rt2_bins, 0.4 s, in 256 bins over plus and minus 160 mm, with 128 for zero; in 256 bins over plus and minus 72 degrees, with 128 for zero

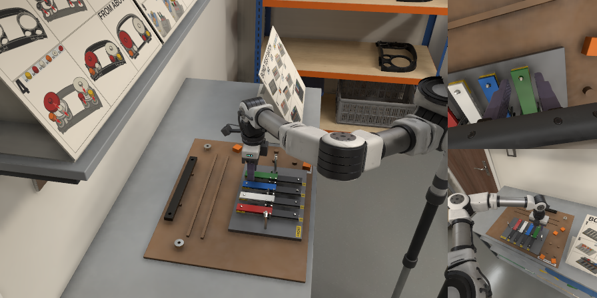R 708 -18 47, 0 0 -100, -1 -100 0, 38. Base. Camera 573 1006 915, 17 -78 -60, -98 -20 -2

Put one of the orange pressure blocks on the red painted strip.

0 132 119 142 128 128 127 167 128 128 128
